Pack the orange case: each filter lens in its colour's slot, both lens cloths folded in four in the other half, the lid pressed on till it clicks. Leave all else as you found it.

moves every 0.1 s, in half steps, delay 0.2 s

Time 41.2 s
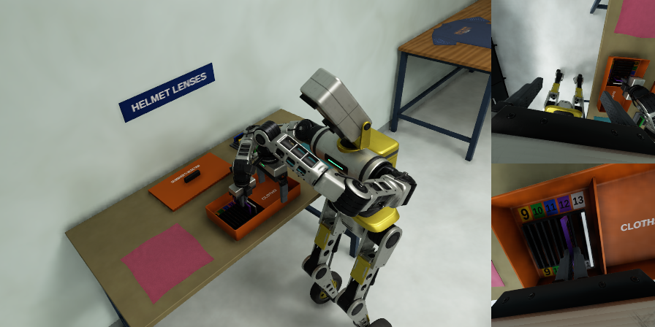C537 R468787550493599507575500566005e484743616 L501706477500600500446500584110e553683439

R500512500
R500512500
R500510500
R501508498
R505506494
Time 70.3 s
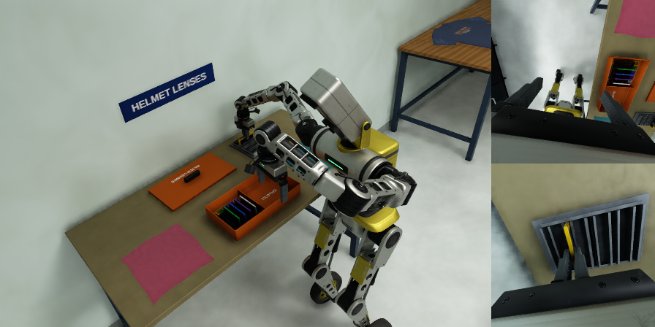C537 R470792686500600500568500426005e525709648 L501706477500600500446500584110e553683439

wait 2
R500494500
R500472500
R502446501
R500428500
R499420494
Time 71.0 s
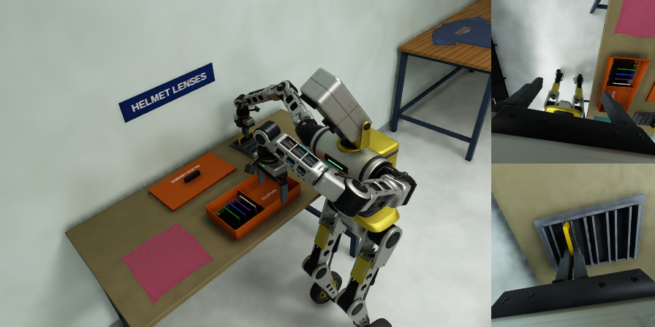C537 R470786686500600500568500426005e527707648 L501706477500600500446500584110e553683439

R496424473500494500500
R493436448500486500500
R489462422500476500500e528474497
R487486402500470500500
R484498392501468498500
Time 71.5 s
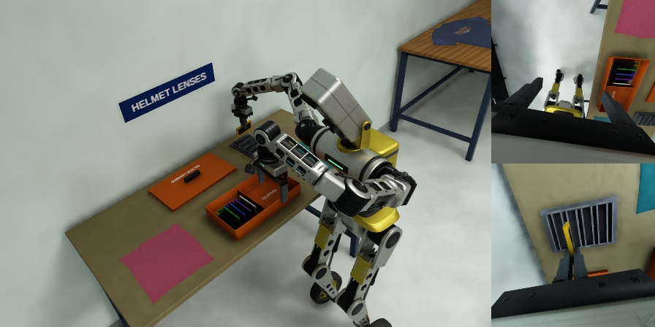C537 R469769675500600501575501434005e534698647 L501706477500600500446500584110e553683439

R483500391503468500500
R483502391502468501500
R484500392500468500500
R486498393501468498500e483504499
R487496392501468498500
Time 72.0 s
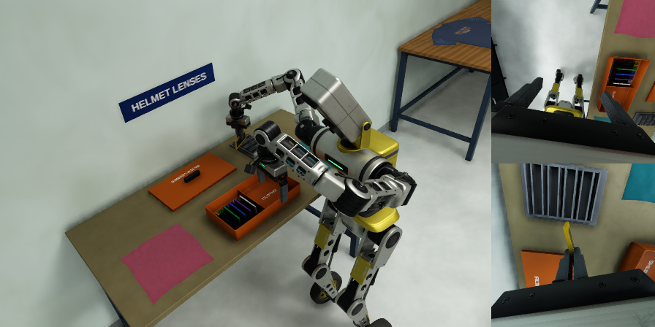C537 R464769646499600503591502459005e534693646 L501706477500600500446500584110e553683439

R488496390500468500500
R488498390500468500500
R487498392503468500500
R486500393503468500500
R486500393502468501500
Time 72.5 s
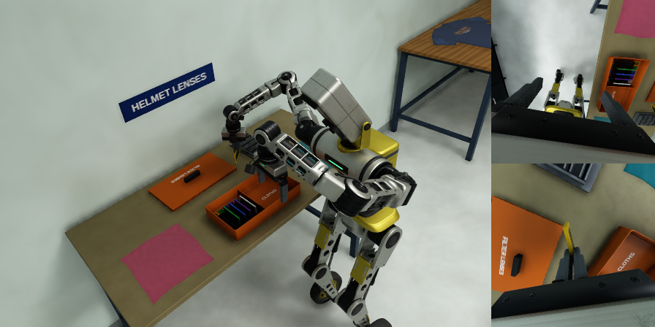C537 R461768617498600505599502488005e524696645 L501706477500600500446500584110e553683439

R487500395500468500500
R486498393501468498500
R484498392503468500500
R484502392502468501500
R483504394502468501500
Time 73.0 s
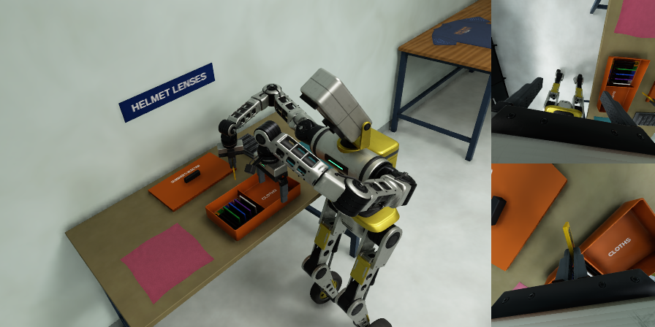C537 R457768588497600507598502519005e504712640 L501706477500600500446500584110e553683439

R484502392503468500500e415592418
R484500389503468500500e422570409
R484498389502468501500e432540406
R484502392500468500500e442514409
R483510397500468500500e451494417
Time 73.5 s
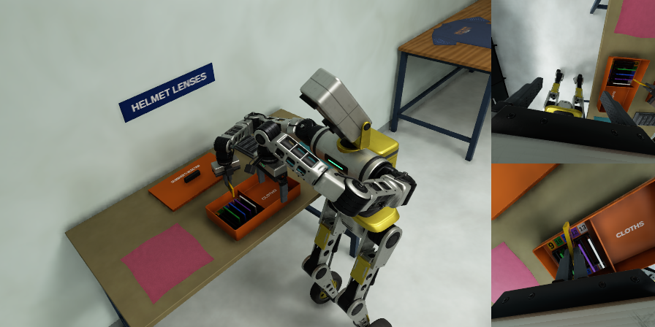C537 R452768558495600508588501547005e482732618 L501706477500600500446500584110e553683439

R484522405502472501500e461488424
R490544430502480501500e477502446
R497562459500486500500e493516471
R501568483
R501560496
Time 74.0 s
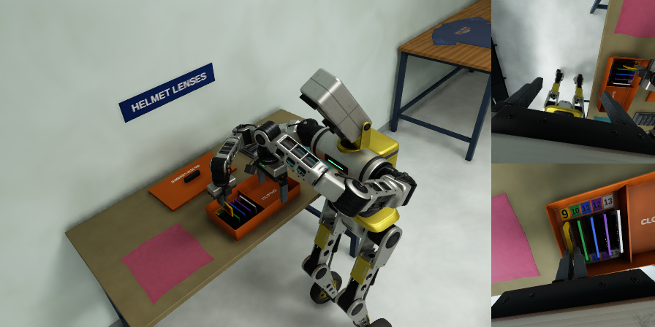C537 R449777537493599508575500566005e473733601 L501706477500600500446500584110e553683439

R501536498
R500512500
hold
hold
hold
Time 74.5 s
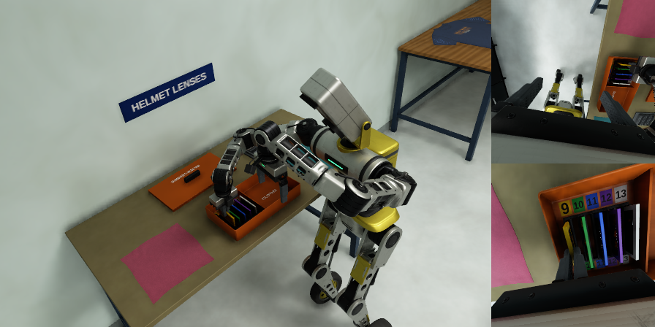C537 R449785536493599507575500566005e474736601 L501706477500600500446500584110e553683439

R499500502
R493500505
R491500508
R492502507
R496506505
R499510502
R500510500
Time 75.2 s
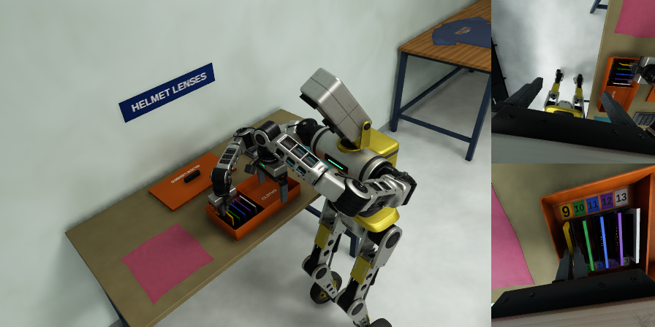C537 R448786538493599507575500566005e474736602 L501706477500600500446500584110e553683439

R500510500
R499510502
R499512502
R499512502
R500510500
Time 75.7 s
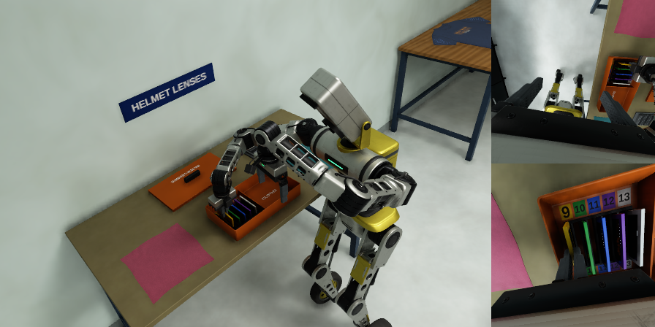C537 R447789538493599507575500566005e475737602 L501706477500600500446500584110e553683439

R504506495
R505504494
R504506495495500496500
R500508500492500494500
R497508503491500492500
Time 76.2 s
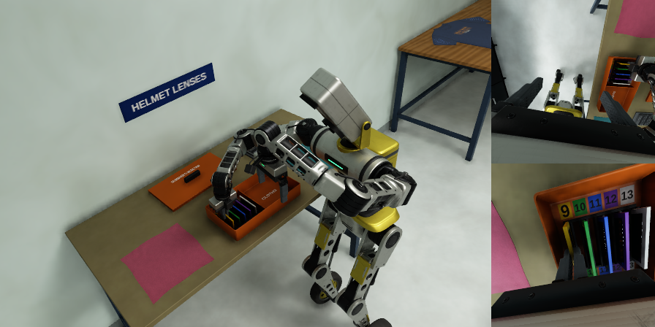C537 R448791537493600507575500566005e475738602 L501706477500600500446500584110e553683439

R497508503492500494500
R496514505492500494500
R496516505
R496516505497500495500
hold
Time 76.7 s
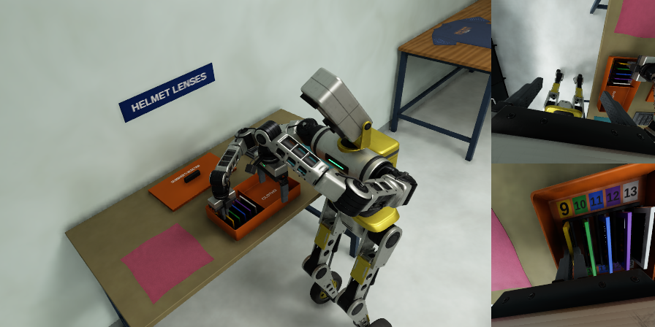C537 R448791538498600501575501566005e476738604 L501706477500600500446500584110e553683439

hold
R497510503500500500500
R497496503503500503500
R497478503508500506500
R500462500509500508500
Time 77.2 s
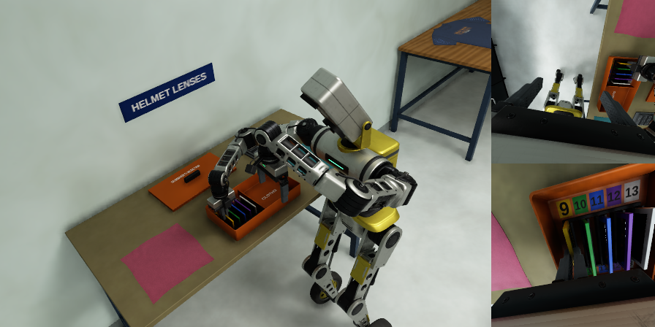C537 R447792538499600501575500566005e476738604 L501706477500600500446500584110e553683439

R501460498511500509500
R501476498
hold
hold
hold
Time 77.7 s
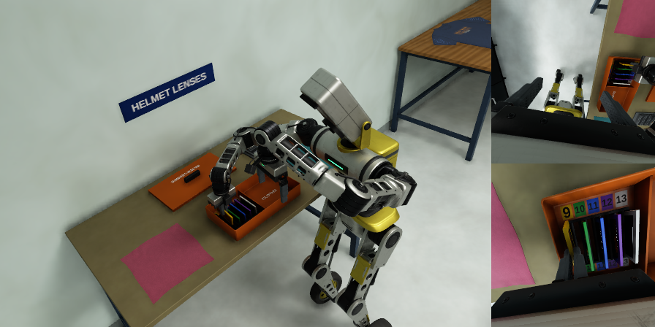C537 R447785538493600507575500566005e474735602 L501706477500600500446500584110e553683439

hold
R501500498497500497500
R504502495492500494500
R507504495491500492500
R505508497
R501510498
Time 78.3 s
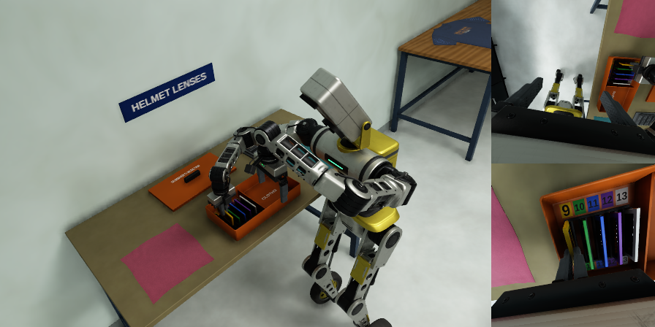C537 R448785537497600503575500566005e475736603 L501706477500600500446500584110e553683439

R500512500
R500512500
R500512500
R500512500
R500512500
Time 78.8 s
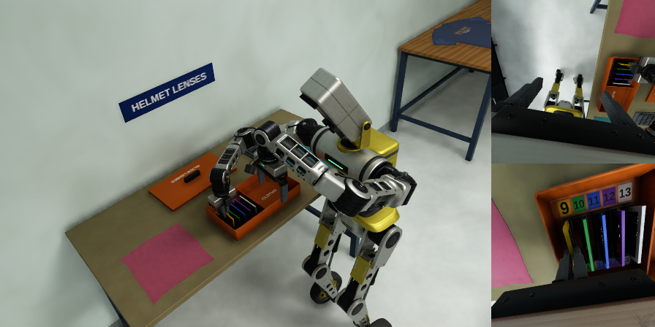C537 R448788537497600502575500566005e475737603 L501706477500600500446500584110e553683439

R501510498
R504508495
R504506495498500499500
R503506500494500495500
R500506503492500494500
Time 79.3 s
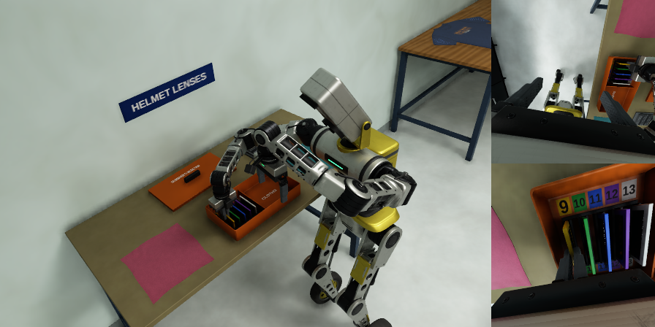C537 R449791536498600502575500566005e475738603 L501706477500600500446500584110e553683439

R499508502492500494500
R497508503493500492500
R496508502493500492500
hold
R499502502
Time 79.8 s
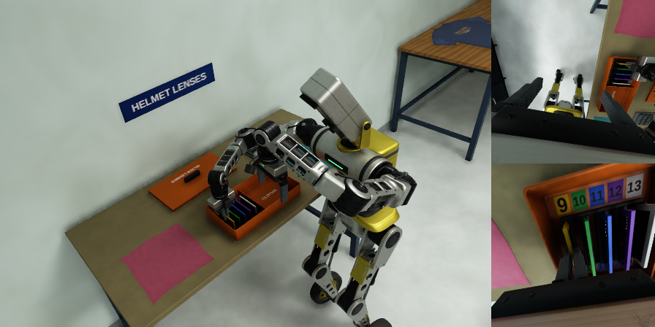C537 R448793537504600495575500566005e476738605 L501706477500600500446500584110e553683439

hold
hold
R500500500500500500517
hold
hold
hold
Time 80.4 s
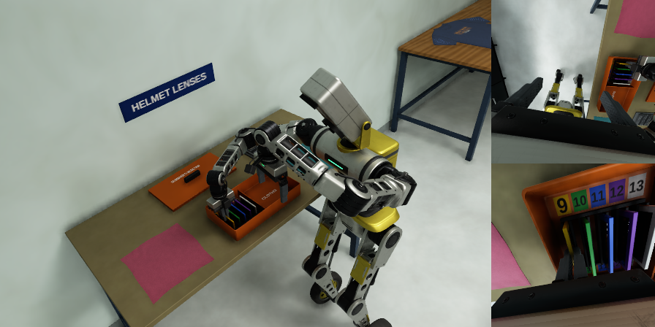C537 R448793537505600495575500566022e477739605 L501706477500600500446500584110e553683439

R500498500
R502480501
R502458501502500501500
R502436501503500503500
R501422498505500504500
R500414500505500504500
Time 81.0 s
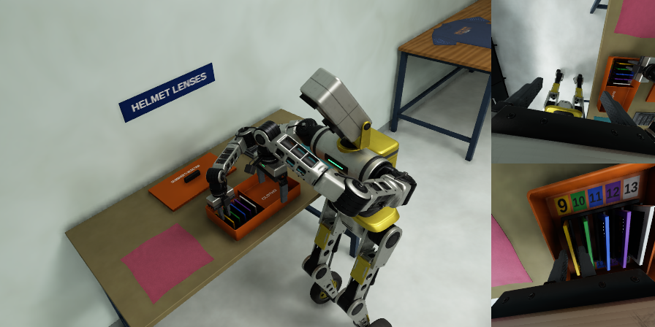C537 R448787537504600495575500566022e476736605 L501706477500600500446500584110e553683439

R500414500505500504500
R499424502505500504500
R497440503e492472491
R499466502502500501500e495478496
R499488502
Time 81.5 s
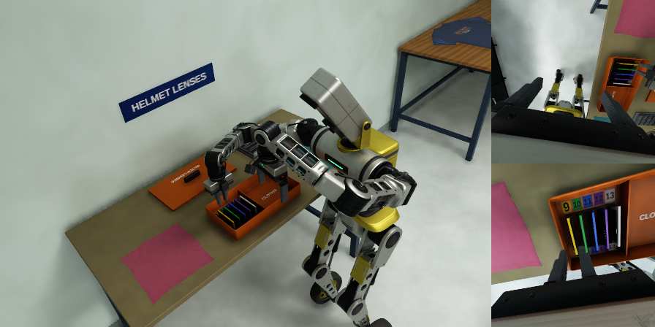C537 R448765538500600499575501566022e473728603 L501706477500600500446500584110e553683439

hold
hold
hold
B500500499
B499500495
R500500500 B498500489
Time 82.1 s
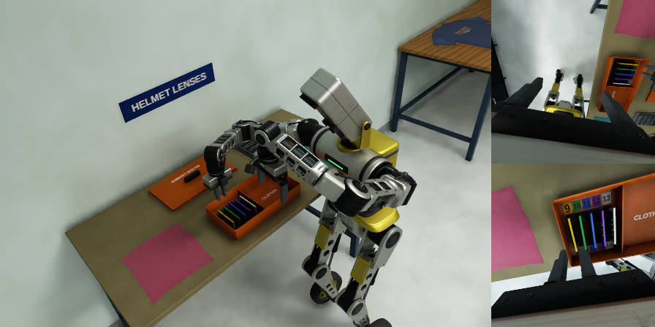C537 R448763538500600500575501566022e473727603 L501706477500600500446500584110e553683439

B497500482
B497500475
L499500502 B496500469
R499500502 B494500463
R500500503 B493500457
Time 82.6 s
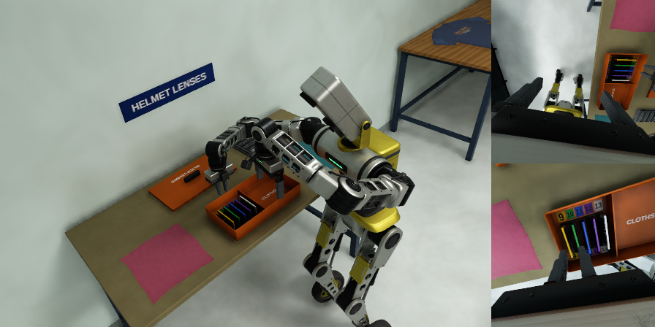C537 R450763549500600500580500560022e480727612 L498706484500600500453500588110e547683443

B493501451
B492501446
B491500441
B491500436
R500500503 L500500503 B490501432
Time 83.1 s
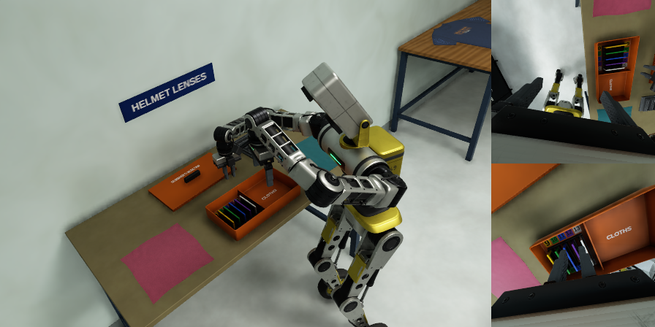C537 R458763576500600500590501544022e500727632 L493706503500600500470500595110e534683453

B489501428
B489501425
B488501422
B488501420
B488501418
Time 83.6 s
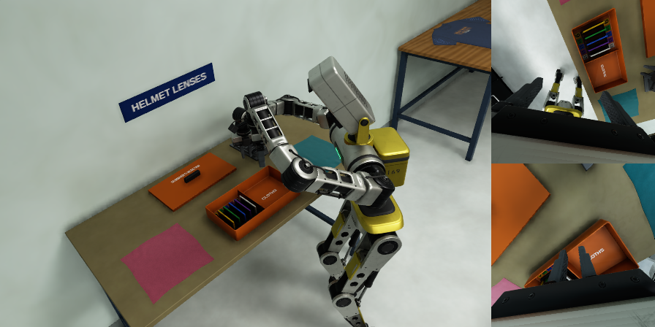C537 R479763611499600500598501518022e535727653 L493706532500600500497500600110e518683472

B488501416
B487501415
B487501415
B488501415
B488501416
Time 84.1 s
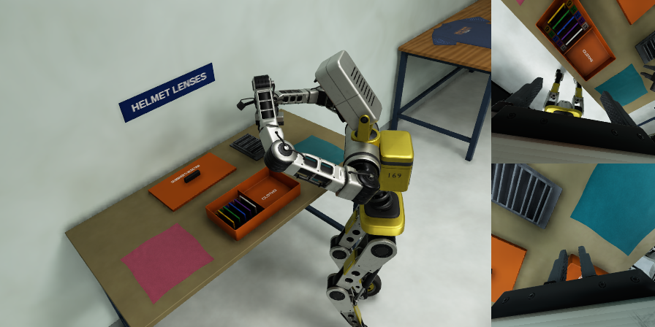C537 R514763642499600500599501486022e580727665 L502706563500600500529500596110e508683498

R500500500 L500500500 B488501417
B488501419
B488500422
B489500424
B489501427
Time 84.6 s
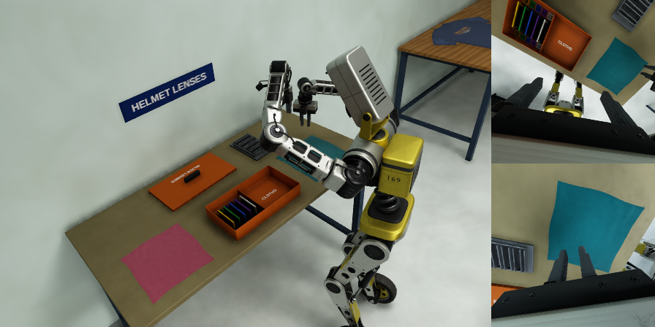C537 R556763661499600500590501457022e626727663 L521706589500600500557500582110e506683526

B490501431
B490501436
B491500440
B492500445
R498500499 B493500450
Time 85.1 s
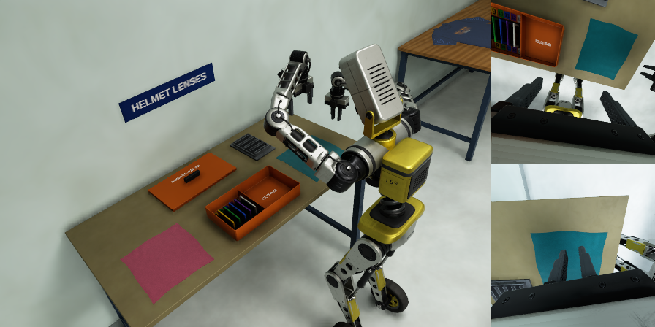C537 R594763666499600500576501435022e661727650 L541706605500600500576500565110e511683548

B493501456
L498500499 B494500462
L498500499 B495500468
R499500502 B496500474
B497500480
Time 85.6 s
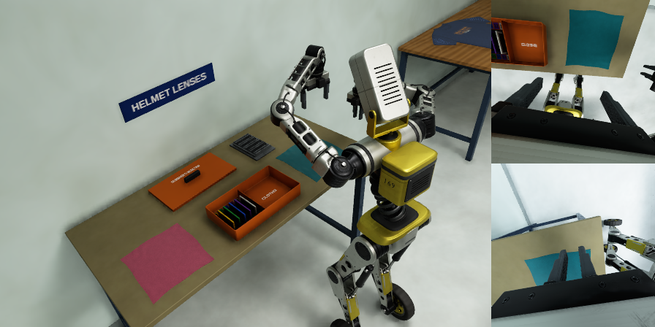C537 R617763664499600500565501424022e681727638 L555706612500600500585500552110e516683561

B498500487
L498500499 B499500494
R497500500
hold
R500500500
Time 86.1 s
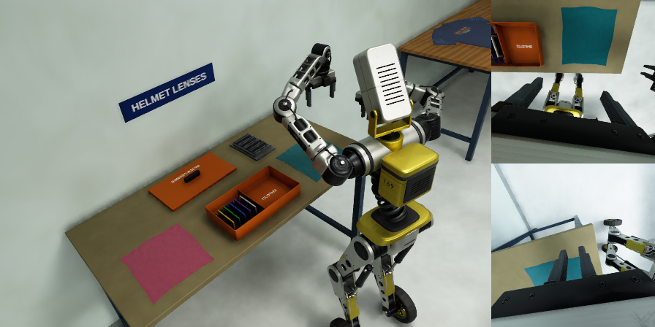C537 R623762663499600500561501421022e686727634 L559706614500600500587500549110e518683564

hold
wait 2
R483502502500500500528 L489528507500480500460e489498488
R465506502e473496511 L479556514500458500460e479494478
R452510502e465490515 L469572516500444500460e479488472
R446510503500498500500e459494516 L466578516500438500476e479494475
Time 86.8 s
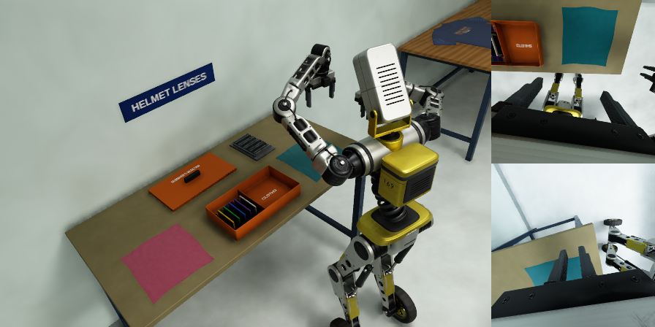C537 R621763663499600500562501421040e683727635 L558710615500600500582500557089e516682562

R442510505 L466582516500434500500e477512487
R437510505 L468584518501434498500e477524494
R433512503 L466586516501434498500
R433512503502498501500 L466586516500434500500
R436512502 L465584518500434500500
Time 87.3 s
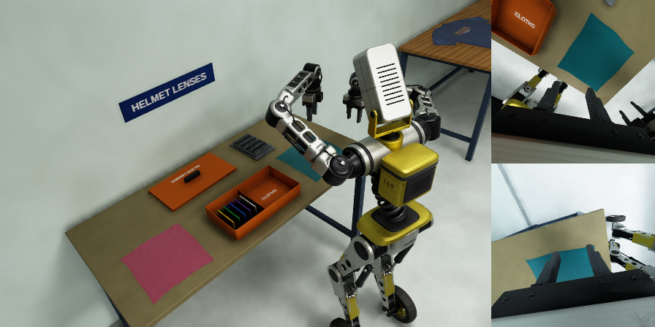C537 R605766664500600500562500422050e669727639 L549732619500600500536500593050e510686559

R439516502 L468584518500434500500
R443518500500498500500 L468582518500434500500
R446520500 L468582518502436501500
R454530499 L469586516502440501500
R467540499 L473590514500446500500
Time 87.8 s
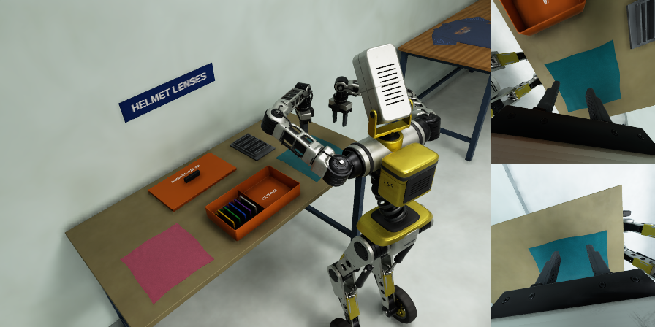C537 R588770665500600500563500423050e654728640 L540755624500600500474500597050e507695561

R477544500 L480590512500458500500
R482544501 L485586509502470501500
R486544501 L489576507502482501500
R492540501 L495564503501492498500
R497524500 L499538502501496498500
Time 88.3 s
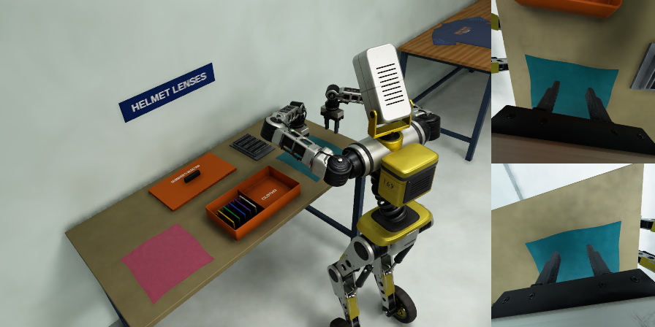C537 R581781665500600500564500423050e648733639 L534779627500600500438500579050e506706564

hold
hold
R500500500 L500500500
hold
hold
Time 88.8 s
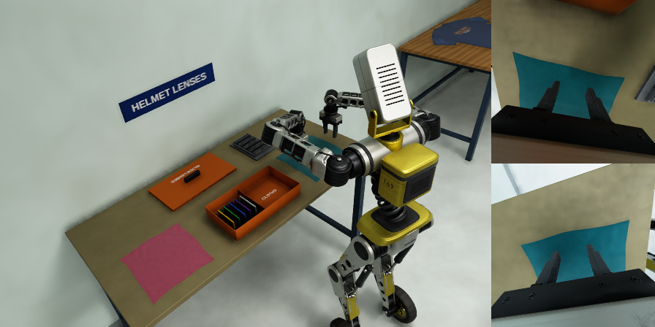C537 R580785665499600500564501423050e647734639 L534785628500600501436500577050e506709564

hold
R500526500 L498526499
R499552502 L498556499499500502500
R497568503 L500572497
R497566503500498500500 L503566497
R497552500 L501550496
R498534499 L501532498
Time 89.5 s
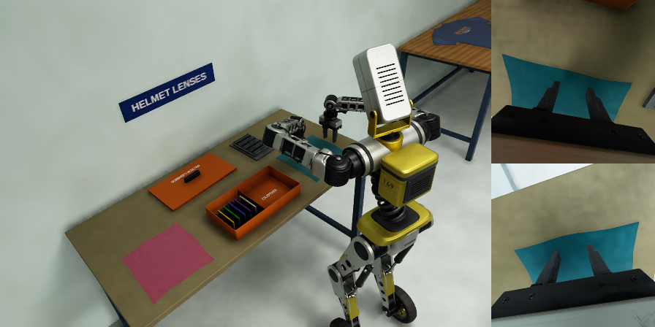C537 R580796665500600500564500423050e646739637 L533797627500600500436500577050e507716566

R500518500 L500516500
L500506500
hold
hold
R500504500
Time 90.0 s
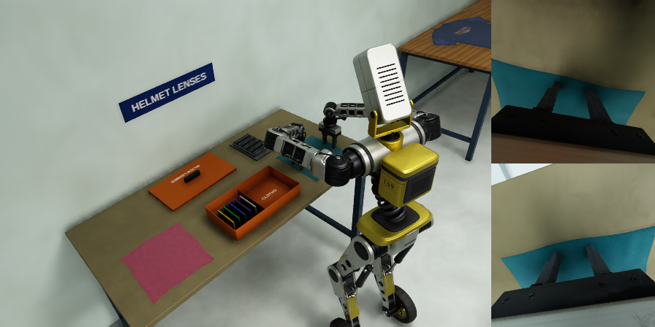C537 R579802665500600500564500423050e645741637 L534802627500600500436500577050e507718567

R500506500 L498508499
R500508500
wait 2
R500508500500500500490 L498508499500500500490
R500508500500500500490 L498508499500500500490
R500508500500500500490 L498508499500500500490
R500508500500500500490 L498508499500500500490
R500508500500500500490 L498508499500500500490
R500508500500500500490 L498508499500500500490
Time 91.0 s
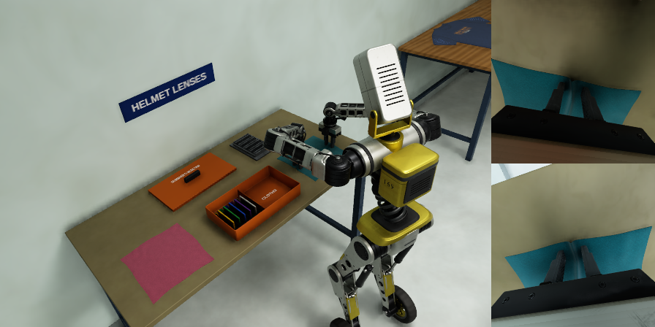C537 R579802665500600500564501423030e645741637 L534802627500600500436500577031e507718567

R502508501500500500490 L498508499498500499490
R502508501500500500490 L497508500498500499490
R502508501500500500494 L497508500499500502493
R502508501500500500494 L498508499499500502494
hold
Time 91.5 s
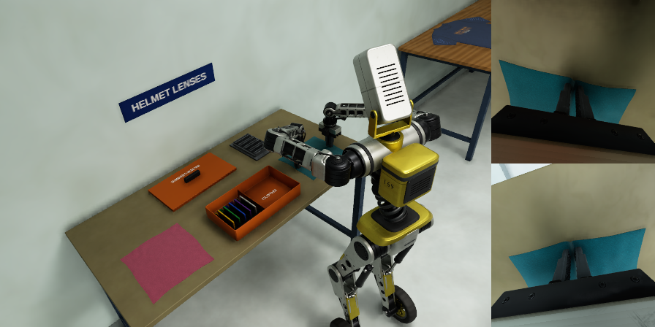C537 R579802665500600501564501423003e645741637 L534802627500600500436500577004e507718567

hold
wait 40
R499482504 L497486503
R495456509 L494462508
R489432514 L489434514
R486422517 L485418516
